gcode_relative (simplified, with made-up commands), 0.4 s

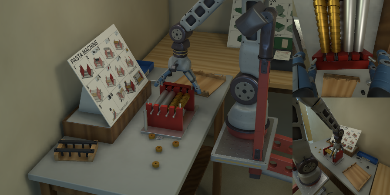R 614 -44 109, 6 0 -100, 100 0 6, 126, tips 19 -94 136, 18 93 137, -18 77 144, -18 -71 147. Base. Camera 100 1615 976, 33 -82 -46, -94 -35 -5

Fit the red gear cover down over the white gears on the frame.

G91 G1 X-1.1 Y1.1 Z-6.0 A0.3 B2.0 C0.0 S126.1
